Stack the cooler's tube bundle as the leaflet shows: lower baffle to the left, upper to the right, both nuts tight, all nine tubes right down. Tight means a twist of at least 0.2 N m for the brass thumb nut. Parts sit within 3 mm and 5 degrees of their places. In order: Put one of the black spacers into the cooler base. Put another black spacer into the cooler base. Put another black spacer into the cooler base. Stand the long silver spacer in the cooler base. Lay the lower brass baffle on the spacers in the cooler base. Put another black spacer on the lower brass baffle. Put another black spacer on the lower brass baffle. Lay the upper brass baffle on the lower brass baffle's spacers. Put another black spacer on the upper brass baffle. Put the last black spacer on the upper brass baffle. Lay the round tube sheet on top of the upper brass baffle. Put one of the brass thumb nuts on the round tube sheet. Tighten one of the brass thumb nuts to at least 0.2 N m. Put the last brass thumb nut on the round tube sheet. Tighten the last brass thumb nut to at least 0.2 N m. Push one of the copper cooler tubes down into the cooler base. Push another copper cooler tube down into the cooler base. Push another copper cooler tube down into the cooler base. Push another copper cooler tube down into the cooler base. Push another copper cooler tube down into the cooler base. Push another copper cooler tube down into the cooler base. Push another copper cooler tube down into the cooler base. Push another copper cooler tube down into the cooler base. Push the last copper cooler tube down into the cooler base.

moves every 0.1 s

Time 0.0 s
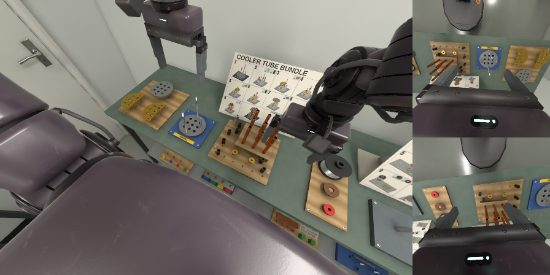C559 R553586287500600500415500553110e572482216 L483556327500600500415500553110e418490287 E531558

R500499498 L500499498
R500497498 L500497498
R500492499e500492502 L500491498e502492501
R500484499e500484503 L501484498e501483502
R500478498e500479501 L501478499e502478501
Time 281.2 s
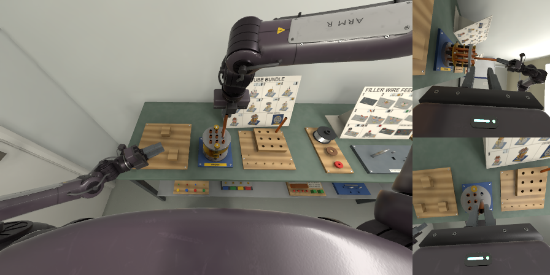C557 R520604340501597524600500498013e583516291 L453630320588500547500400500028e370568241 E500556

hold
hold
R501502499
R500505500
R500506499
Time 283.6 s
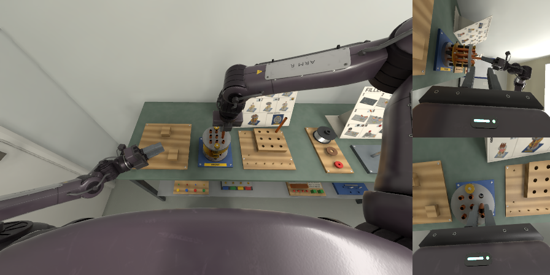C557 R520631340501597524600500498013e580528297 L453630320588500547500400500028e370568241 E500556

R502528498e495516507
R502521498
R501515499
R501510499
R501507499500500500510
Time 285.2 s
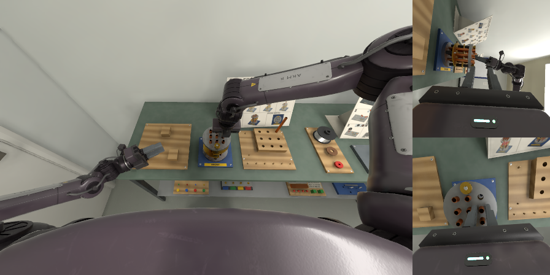C557 R520637340501597524600500498019e579533299 L453630320588500547500400500028e370568241 E500556

R519477504
R536484510
R547491514e530494484
R552497516e529497484
R553499516e529507485
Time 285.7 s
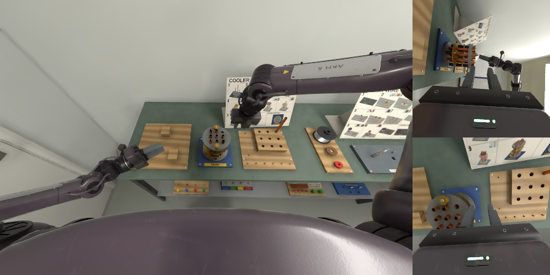C557 R542632347501597524600500498030e593529292 L453630320588500547500400500028e369568241 E500556

R552500517e530513484
R551501516e527517485
R552500516e524515485
R553500516e517508487
R553500516e513506489
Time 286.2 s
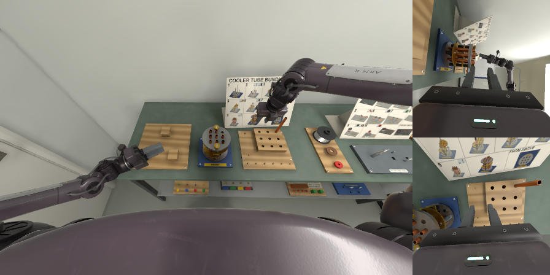C557 R571632357501597524600500498030e607536283 L453630320588500547500400500028e369568241 E500556

R551500516e512512491
R551501516
R552501516
R550500516
R542499513
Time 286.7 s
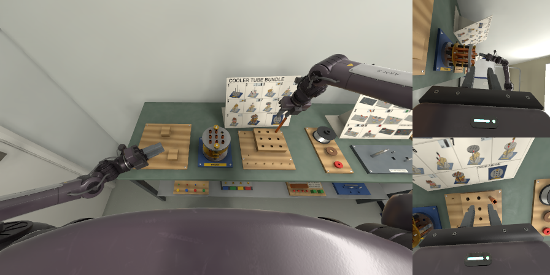C557 R596633365500597524600500498030e611540279 L453630320588500547500400500028e369568241 E500556

R531499509e498509504
R518499505
R509500501
hold
hold
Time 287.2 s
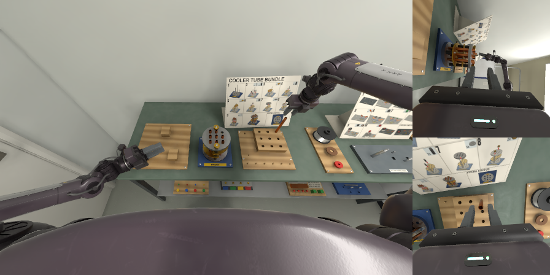C557 R606633368501597524600500498030e611543280 L453630320588500547500400500028e369568241 E500556

hold
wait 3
R499499498
hold
hold
hold
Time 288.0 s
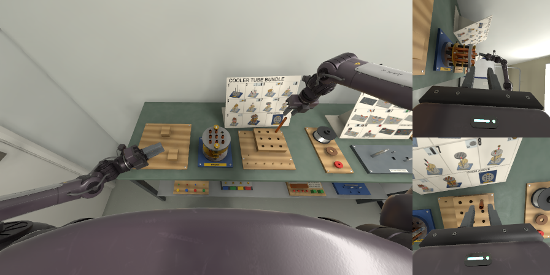C557 R605633368501597524600500498030e611543280 L453630320588500547500400500028e369568241 E500556

R500506498
R500513498
R500516498
R500515499500500500478
R500511499
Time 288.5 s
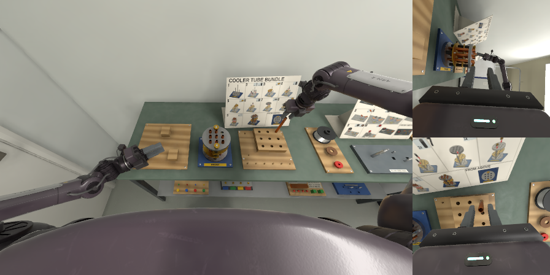C557 R605640368501597524600500498030e610545281 L453630320588500547500400500028e369568241 E500556

R499507498
R499503498
hold
hold
hold
hold
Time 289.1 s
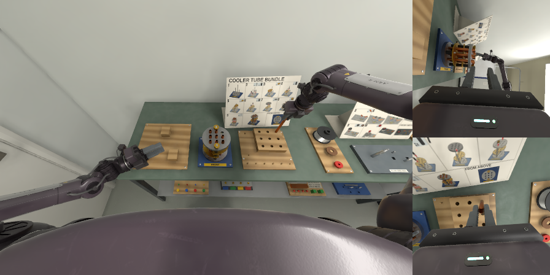C557 R605642367501597524600500498013e610546281 L453630320588500547500400500028e369568241 E500556

R500488499500500500495
R500477499
R500466499
R496461497
R479466493
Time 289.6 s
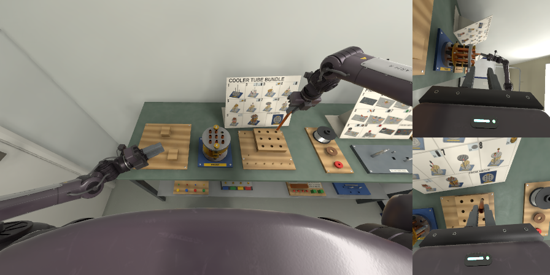C557 R604627367501597524600500497013e611541278 L453630320588500547500400500028e369568241 E500556

R462476490
R454482488500500500500e496488501
R452484488
R453485487
R453485487
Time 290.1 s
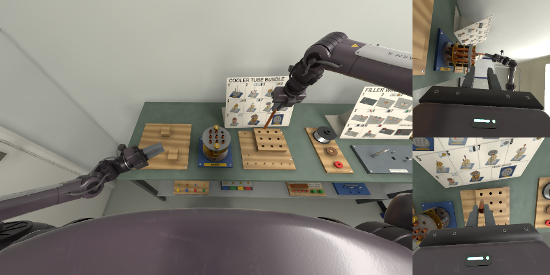C557 R578618361501597524600500498013e610536278 L453630320588500547500400500028e369568241 E500556

R454485487
R454485487
R453485487
R453486487e479484513
R453486487e475479513
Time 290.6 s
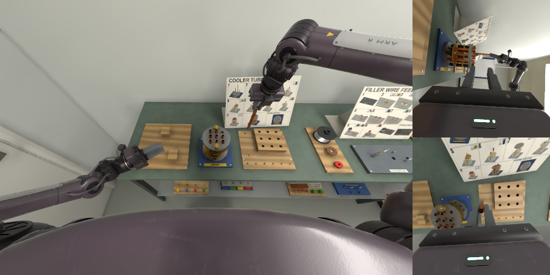C557 R552610355501597524600500498013e603530284 L453630320588500547500400500028e369568241 E500556

R453485487e473481513
R453485487e470480512
R454486487e469482511
R455488487e469488512
R458491487e469489510
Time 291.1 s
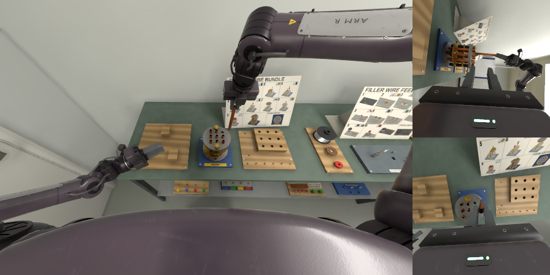C557 R526603349501597524600500498013e587520291 L453630320588500547500400500028e370568241 E500556

R471498491e476491506
R487505495e486496504
R497505498e494500503
R500502499e497501502
hold
